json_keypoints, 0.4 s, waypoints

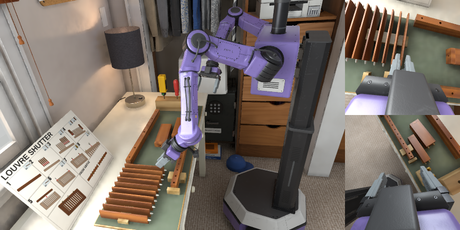R 372 78 201, 7 64 -77, 99 -12 -1, 94. L 420 559 73, 63 15 -76, 22 -97 0, 16. Base. Camera 5 1208 746, 40 -77 -50, -91 -41 -9
{"right": {"points": [363.1, 1.4, 293.2, 315.2, 84.6, 201.4, 428.3, 70.9, 200.7]}, "left": {"points": [344.5, 541.5, 164.4, 423.8, 541.6, 72.6, 415.9, 576.2, 72.7]}, "base": [0.0, 0.0, 0.000]}

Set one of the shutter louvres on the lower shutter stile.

{"right": {"points": [362.7, 2.1, 293.4, 314.8, 85.3, 201.5, 428.0, 71.6, 200.9]}, "left": {"points": [344.3, 542.4, 122.7, 423.7, 542.6, 31.0, 415.8, 577.2, 31.0]}, "base": [0.0, 0.0, 0.001]}
